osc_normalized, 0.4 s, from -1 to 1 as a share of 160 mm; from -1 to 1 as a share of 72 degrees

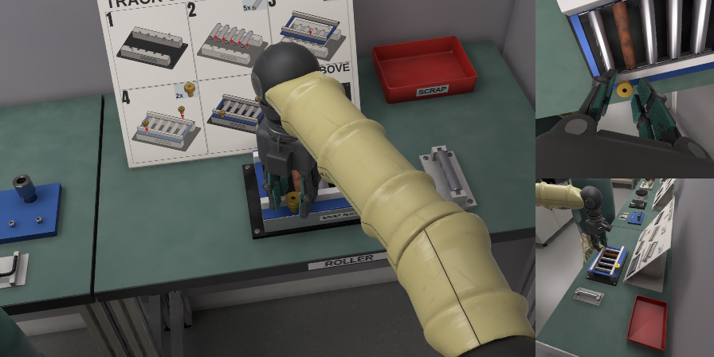R 619 -28 931, 0 0 -100, 47 -88 0, 36. Camera 219 -543 1700, 38 55 -74, 77 -63 -7

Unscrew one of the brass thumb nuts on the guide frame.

[0.001, 0.006, 0.001, 0.001, 0.001, -0.217, 0.36]
